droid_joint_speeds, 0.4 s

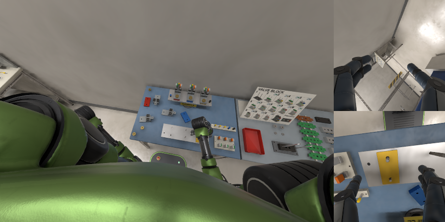R joints -17 -15 109 -39 -104 -78, 348 -208 104, 0 0 -100, 1 100 0, 126, tips 0 -72 146, 12 71 147, -12 72 147. L joints 55 -16 141 -28 -105 -30, 240 569 334, 35 74 -57, -76 -13 -64, 79, tips 0 49 146, 12 -47 147, -12 -47 147. Torso joints 833. Base. Camera 92 12 958, 43 8 -90, 19 -98 0

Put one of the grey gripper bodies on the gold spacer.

[-0.16, 0.09, -0.04, -0.02, 0.04, -0.14, 0.09, 0.000, 0.022, -0.001, 0.000, -0.024, 0.000, 0.000, -0.026, 0.000, 0.00, 0.00, 0.00, 0.00, 0.00, 0.00, 0.37, 0.000, 0.000, 0.000, 0.000, 0.000, 0.000, 0.000, 0.000, 0.000, 0.000, 0.000, 0.000, 0.000]
